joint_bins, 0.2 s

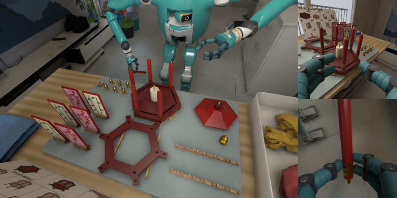R joints 17 80 -51 115 49 -28 67, 240 -333 513, 10 29 -95, 95 -30 1, 11, tips 0 -14 145, 12 15 146, -12 14 146. L joints 117 99 -108 120 -105 -15 -71, 576 192 972, 66 -73 -19, -74 -67 5, 40, tips 0 29 145, 12 -28 147, -12 -28 147. Torso joints 370. Base. Camera 1210 192 1340, -62 -27 -74, -33 94 -7

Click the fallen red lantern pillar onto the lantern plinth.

128 129 129 130 127 128 129 1 128 128 128 128 128 128 128 128 128 143 131 104 130 126 103 120 81 128 128 128 128 128 128 128 128 128 126 128 128 128
